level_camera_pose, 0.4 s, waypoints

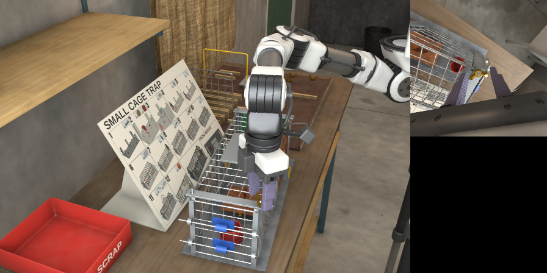R 97 552 695, 0 100 0, 38 0 -93, 43. Base. Camera 732, -1 51 86, 100 2 0
R524638424500600500538500407043 B500500500

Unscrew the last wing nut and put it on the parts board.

R524638424500600500538500408000
